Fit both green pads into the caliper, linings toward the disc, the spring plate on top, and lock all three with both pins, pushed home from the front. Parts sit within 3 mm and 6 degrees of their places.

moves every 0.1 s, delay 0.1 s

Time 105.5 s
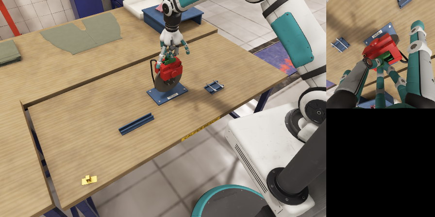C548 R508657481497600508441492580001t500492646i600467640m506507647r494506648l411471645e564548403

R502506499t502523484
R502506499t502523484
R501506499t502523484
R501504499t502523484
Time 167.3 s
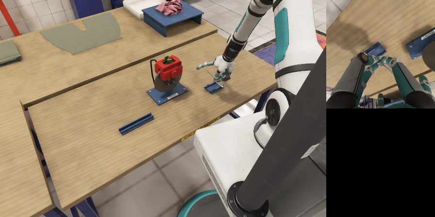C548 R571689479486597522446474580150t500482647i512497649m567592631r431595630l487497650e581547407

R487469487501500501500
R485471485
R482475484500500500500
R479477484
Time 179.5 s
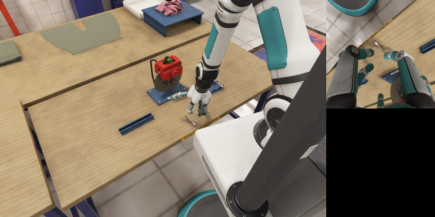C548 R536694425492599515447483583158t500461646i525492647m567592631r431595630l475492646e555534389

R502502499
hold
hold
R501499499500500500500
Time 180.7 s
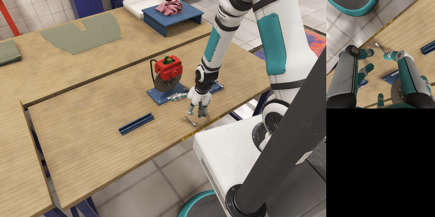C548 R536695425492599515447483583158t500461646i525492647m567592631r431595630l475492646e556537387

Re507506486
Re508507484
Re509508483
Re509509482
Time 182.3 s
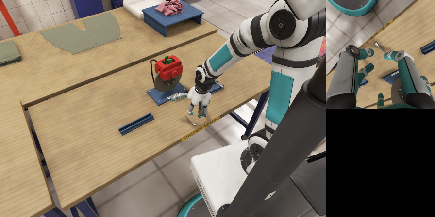C548 R536695425492599515447483583158t500461646i525492647m567592631r431595630l475492646e570555358

Re504509492
Re503508493
hold
hold
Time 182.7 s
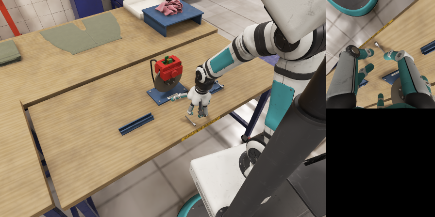C548 R536695425492599515447483583158t500461646i525492647m567592631r431595630l475492646e572559354

Re501502499
hold
hold
hold
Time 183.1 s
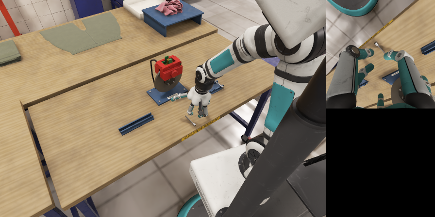C548 R536695425492599515447483583158t500461646i525492647m567592631r431595630l475492646e573560353

hold
R502507499
R502515498500500501500
R503523497
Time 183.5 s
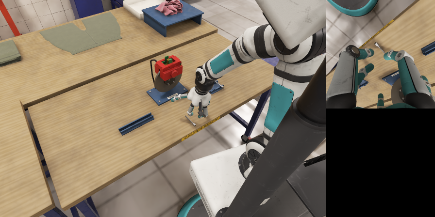C548 R536697425492599515447483583158t500461646i525492647m567592631r431595630l475492646e572560354

R503527497
R503528497500500501500
R503526497
R503520497
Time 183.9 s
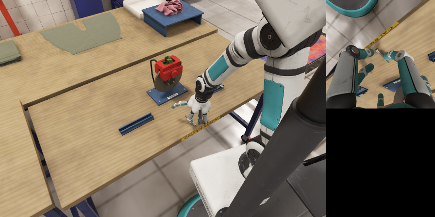C548 R537708424491599514447483583158t500461646i525492647m567592631r431595630l475492646e569562362

R502513498
R502506499
hold
hold
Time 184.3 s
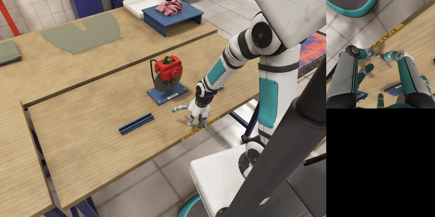C548 R537713423491598514447483583158t500461646i525492647m567592631r431595630l475492646e566564367

hold
R501501499
R500503499
R500505500
R501505500
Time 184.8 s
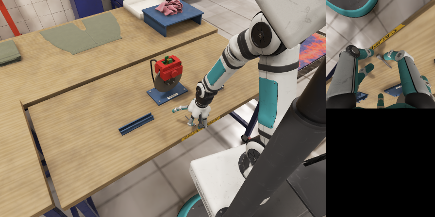C548 R537714423491599514448483583158t500461646i525492647m567592631r431595630l475492646e566565368

R502506499
R501506499
R501506499
R501506500
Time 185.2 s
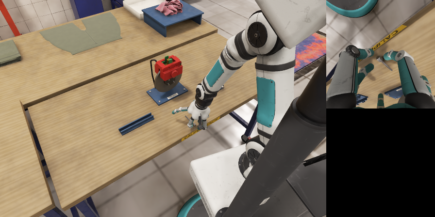C548 R537717423491599514448483583158t500461646i525492647m567592631r431595630l475492646e565566370

R501507499
R501506499
R501504500
R501502500
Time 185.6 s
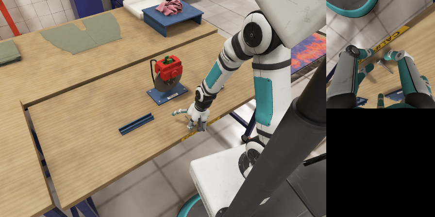C548 R537720423491599514448483583158t500461646i525492647m567592631r431595630l475492646e563567373

R501501500
Ri501500500
Rl500500501
Ri502500501
Ri497501500l503501500
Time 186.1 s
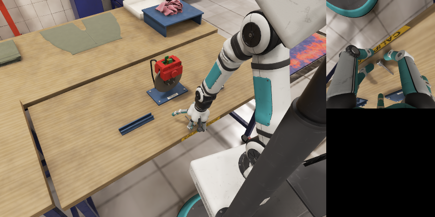C548 R537720423491598514447483583158t500461646i525492646m567592631r431595630l475492646e563568373

Rl503501500
Ri497501500l503501500
Rl503500500
Rl504500500
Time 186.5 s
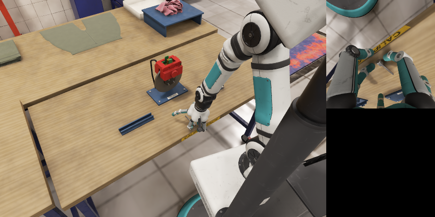C548 R537720423491598514448483583158t500461646i522493646m567592631r431595630l478493646e563568373

hold
Rl503500500
hold
hold
hold
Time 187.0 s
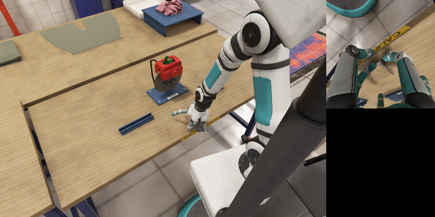C548 R537721423490598514447483583158t500461646i522493646m567592631r431595630l482494646e563568374

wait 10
R501500499
hold
hold
hold
hold
R501499500
hold
hold
hold
Ri497501500l503502500
hold
Ri497500500l503502500
Ri497500500l503501500
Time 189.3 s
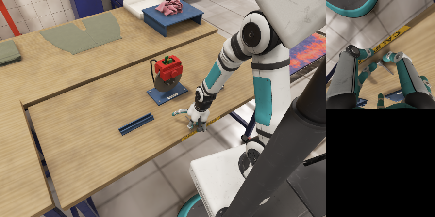C548 R537720423490598514448483583158t500461646i520494647m567592631r431595630l484495646e563567373

Ri497501500l503501500
Ri497501500l503501500
Ri497502500l503501500
Ri497501500l503501500
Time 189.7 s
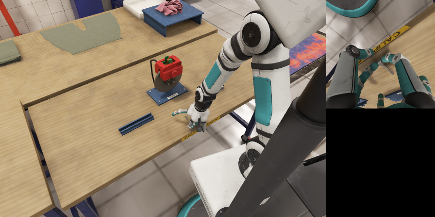C548 R537720423490598514448483583158t500461646i517494647m567592631r431595630l487496647e563567373

Ri497501500l503501500
Ri497501500l503501500
Ri497501500
Rl503501500
Ri496500500l504500499
Rl505500498
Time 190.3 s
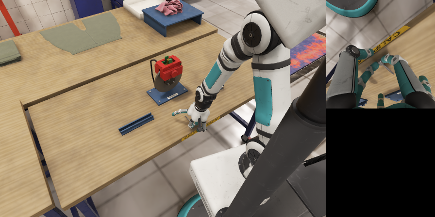C548 R537720423491598514448483583158t500461646i515495648m567592631r431595630l489497648e563567373

R501500500i496499500l507501497
R501499500i497499500l508501496
R501499499
R501498499
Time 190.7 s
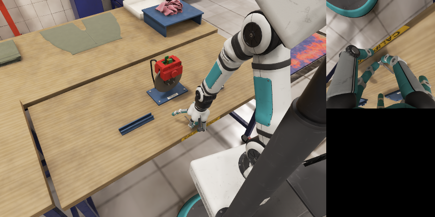C548 R537720423490598514448483583158t500461646i515495649m567592631r431595630l490497648e563567373

R501497500l508500496
hold
R501498500i496500498l507500496
Ri496500498
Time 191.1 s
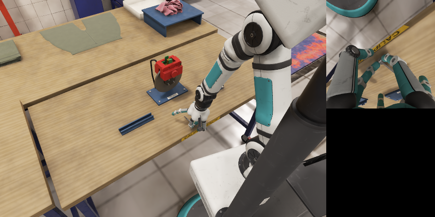C548 R537719423491598514448483583158t500461646i517494651m567592631r431595630l492497647e564567372

hold
hold
Rt500504502i500501499m502502499l497499500
hold
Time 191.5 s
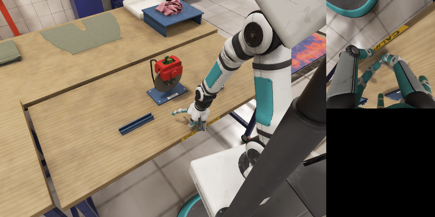C548 R537719423491598514448483583158t500461646i518493651m567592631r431595630l493497646e564567372

Rt500504502i500501499m501501499l497499500
Rt500507500l497499500
Rt500508499l497499500
Rt500509498l496499501
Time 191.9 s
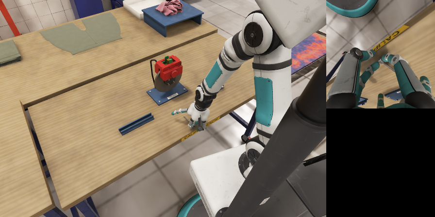C548 R537719423491598514448483583158t500466649i518494650m568594630r431595630l490496646e564567372

Rt500508498
Rt500505499
hold
hold
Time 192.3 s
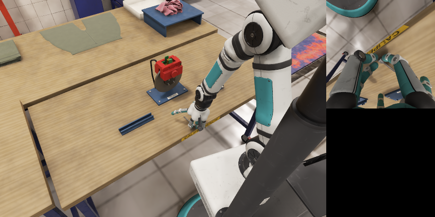C548 R537719423491598514448483583155t500477646i518494650m569594630r431595630l487495647e564567372

Rt500496499i503499500l497499500
hold
Rt500495499i503499500l497499500
Rt500493500i503499500l497499500
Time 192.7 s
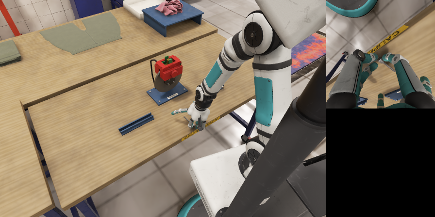C548 R537719423491598514448483583157t500474646i520494650m569594630r431595630l485495647e564567372

Rt500492501i503499500l497499500
Rt500491501i503499500l497499500
Rt500493501i503499500l497499500
Ri503499500l497499500
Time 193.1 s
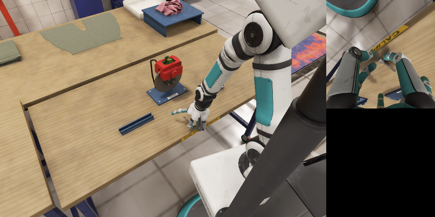C548 R537719423491598514448483583158t500465646i523493650m569594630r431595630l482494647e564567372

Ri503499500l497499500
Ri503499500l497499500
Ri503499500l497499500
Ri503499500l496499500
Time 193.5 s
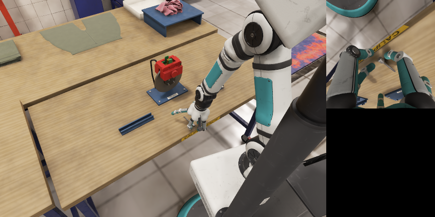C548 R537719423491598514448483583158t500461647i527492650m569594630r431595630l478493646e564567372

Ri503499499l496499500
R500499499500499501500
R500498499i500500499
R500498499500498500500i498500499l499500500
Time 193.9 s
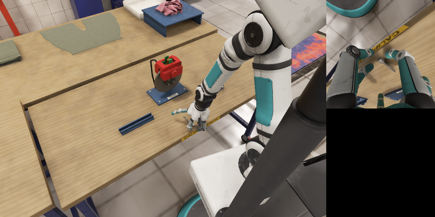C548 R537719423490598514447483583158t500461647i530491649m569594630r431595630l474491646e564567372

R499498499500497500500i498500499
R499498499500497500500i498500499
R500498500500497500500i498501499
R500498500500497500500
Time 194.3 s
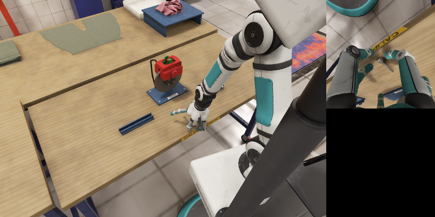C548 R536719423490598514444483581158t500461647i528491648m569594630r431595630l473491646e564567372

hold
hold
hold
Ri503499499l497499499
Ri505498501l494498501
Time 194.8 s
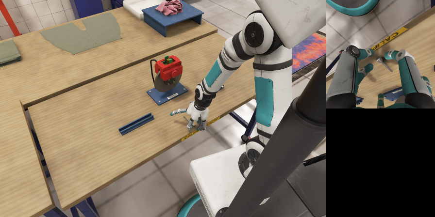C548 R536718423489598514442483580158t500461647i527491647m569594630r431595630l473491646e564567372

Ri506498501l493498502
Ri506498501l492498502
Ri506498501l493498501
Ri506498501l494498501
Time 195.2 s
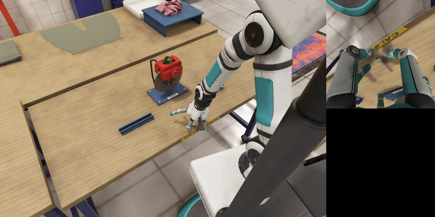C548 R536718423489598514442483580158t500461647i533489648m569594630r431595630l465489648e564567372

Ri506498501l494498501
Ri505498500l494498500
Ri505498500l495498500
Rt500501499i505498500l495498500
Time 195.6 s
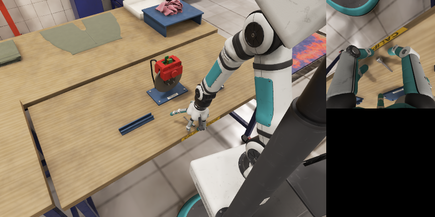C548 R536718423489598514442483580158t500461647i540487649m569594630r431595630l458487649e564567372

Ri505498500l494498500
Rt500501499i505498500l495498500
Rt500501500i492503498l508502499
Rt500501500i496502500l505501501
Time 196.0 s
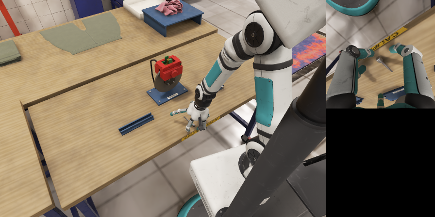C548 R536718423489598514442483580158t500462646i545485649m569594630r431595630l453485649e564567372

Ri496501501l504501501
Rt500501499i497501501l504502500
Ri496501500l506502500
Ri495502500
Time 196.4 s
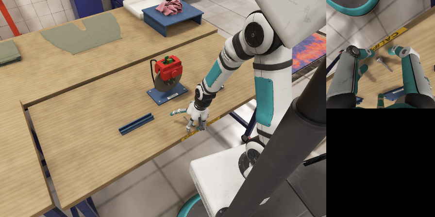C548 R536718423489598514442483580158t500464645i539487649m569594630r431595630l460487649e564567372

Ri495502500l505502500
Ri495502500l506502499
Rt500499501i494502499l506502499
Ri494502499l506502499
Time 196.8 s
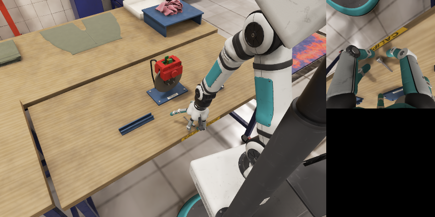C548 R536718423489598514442483580158t500464645i533489649m569594630r431595630l466489649e564567372

Ri494502499l506502499
Rt500499500i494502499l505502499
Rt500499500i494502499l505502499
Ri496501499l505501499
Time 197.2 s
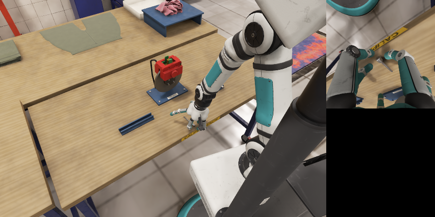C548 R536718423489598514442483580158t500463646i526492647m569594630r431595630l473491648e564567372

R501500499t500499501
hold
R501501499
R501502499
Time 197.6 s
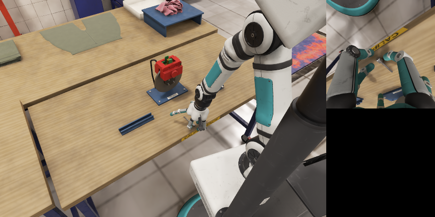C548 R536719423489598514442483580158t500461647i523492647m569594630r431595630l477492647e564567372

R501502499
R501502499
hold
hold
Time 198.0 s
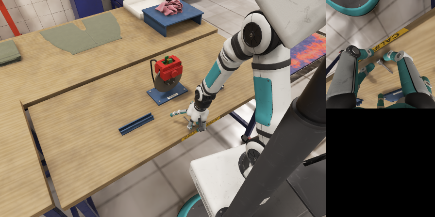C548 R536720423489598514442483580158t500461647i523492647m569594630r431595630l477492647e563567373

R501500500
hold
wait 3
R501500499
hold
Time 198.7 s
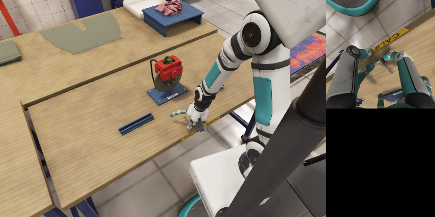C548 R536720423489598514442483580158t500461647i523492647m569594630r431595630l477492647e563567373

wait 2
Ri497501500l503501500
hold
Ri497501500l503501500
Ri497501500l503501500
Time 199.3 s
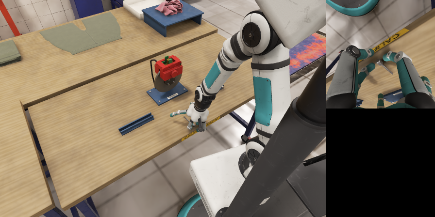C548 R536720423489598514442483580158t500461647i521493647m569594630r431595630l480493647e563567373

Ri497501500l503501500
Ri497501500l503501500
Ri497501500l503501500
Ri497501500l503501500
Ri497501500l503501500
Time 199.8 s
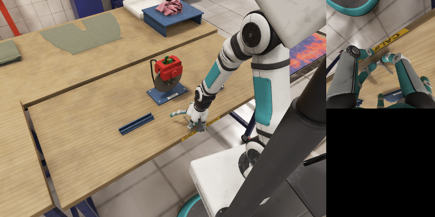C548 R536720423489598514442483580158t500461647i518494647m569594630r431595630l483494647e563567373

Ri497501500l503501500
Ri497501500l503501500
Ri497501500l503501500
Ri497501499l503501499
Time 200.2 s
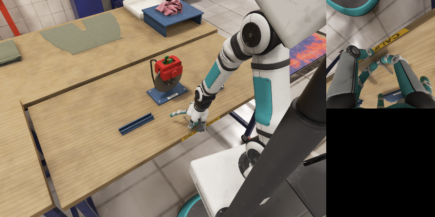C548 R536720423489598514442483580158t500461647i514495647m569594630r431595630l486495647e563567373

Ri496501499l504502499
R501500499i495502498l505503498
hold
Ri494501497l506502497
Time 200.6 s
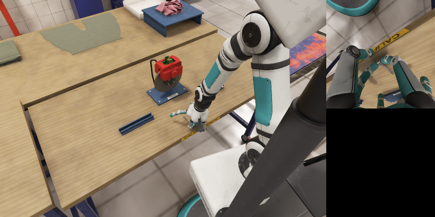C548 R536720423489598514442483580158t500461647i513497647m569594630r431595630l487497647e563567373

Ri493500497l507500497
Ri492499497l507499497
hold
hold
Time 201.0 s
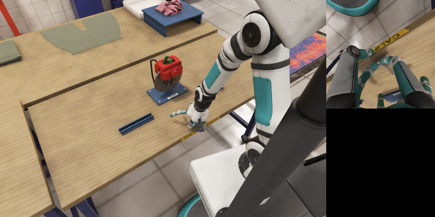C548 R536720423489598514442483580158t500461647i513496648m569594630r431595630l488497647e563567373

hold
R501499500
R501498500
hold
R502497499
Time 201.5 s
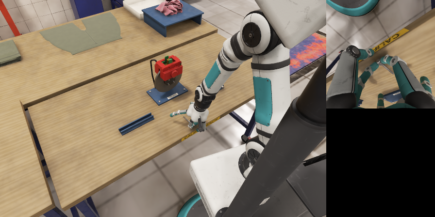C548 R536720423489598514442483580158t500461647i513496648m569594630r431595630l488496648e563567373

R502497499
R501497499
R501497500
hold
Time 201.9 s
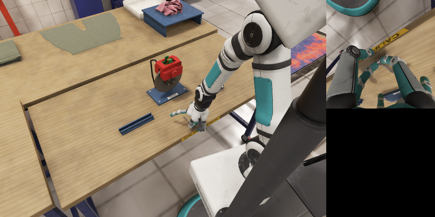C548 R536719423489598514442483580158t500461647i513496648m569594630r431595630l488496648e563567372

hold
R501499499
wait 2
Rt500506501i493500497l501500499
Rt500504502i495500497
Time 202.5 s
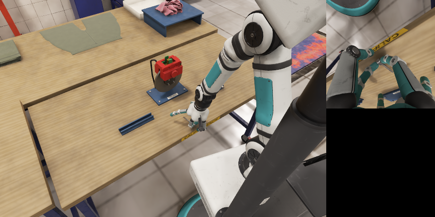C548 R536719423489598514442483580158t500461647i513495648m569594630r431595630l487496648e564567372

Rt500504502i496500498
Rt500505501l504500498
Rt500506500i498500499l507501497
Rt500507499l508501496
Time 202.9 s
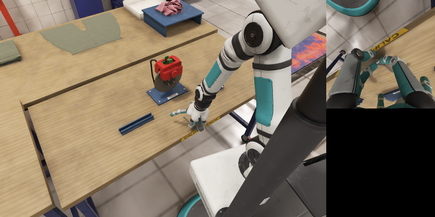C548 R536719423489598514442483580158t500468649i511495647m569594630r431595630l486496648e564567372

Rt500508499i498500499
hold
hold
hold
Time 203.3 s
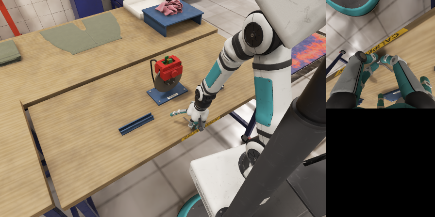C548 R536719423489598514442483580155t500477648i514495648m569594630r431595630l488496647e564567372

hold
hold
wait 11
R501497499501500501500
R501494499502500502500
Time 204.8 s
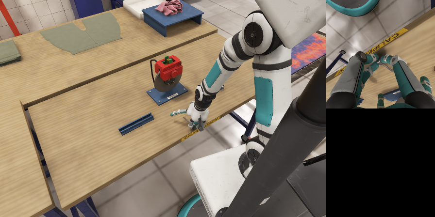C548 R536719423489598514442483580155t500477648i514495648m569594630r431595630l488496647e564567372

R501492500503500502500
R501492501503500502500
R499492505503500502500
R497493508502500502500
